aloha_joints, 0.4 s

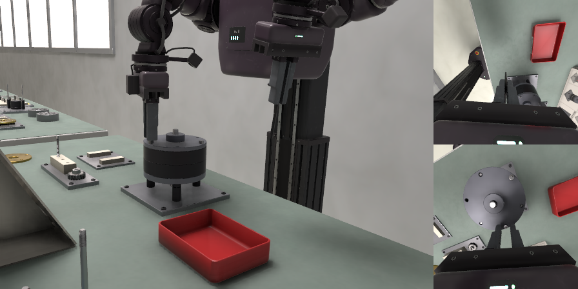R joints 107 -4 -112 81 -69 21 15, 464 75 142, 0 0 -100, 34 94 0, 19. L joints 159 76 -145 133 -84 26 40, 333 285 231, -4 -17 -98, 98 -21 -1, 5. Torso joints 777. Base. Camera 855 725 293, -64 -74 -22, -76 65 4
[2.781, 1.334, -2.537, 2.319, -1.472, 0.462, 0.692, 0.04, 1.875, -0.065, -1.959, 1.415, -1.207, 0.361, 0.261, 0.17, 0.777, 0.000, 0.000, 0.000]

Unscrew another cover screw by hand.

[2.781, 1.334, -2.537, 2.319, -1.472, 0.462, 0.692, 0.00, 1.869, -0.068, -1.964, 1.408, -1.204, 0.359, 0.257, 0.20, 0.777, 0.000, 0.000, 0.000]
